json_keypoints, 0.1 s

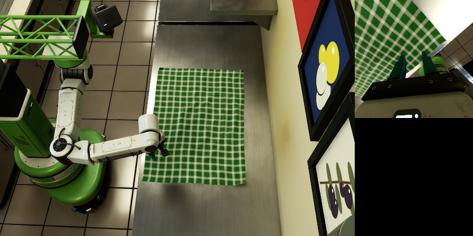R 683 -286 998, 4 0 -100, -63 -78 -3, 42. Camera 871 -967 2339, -7 54 -84, 100 6 -5
{"arm": {"points": [678.1, -286.5, 1117.8, 702.6, -262.0, 998.9, 663.6, -310.0, 997.0]}}

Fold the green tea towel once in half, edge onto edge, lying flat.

{"arm": {"points": [649.2, -331.4, 1110.5, 672.8, -309.1, 990.9, 629.8, -353.7, 990.1]}}
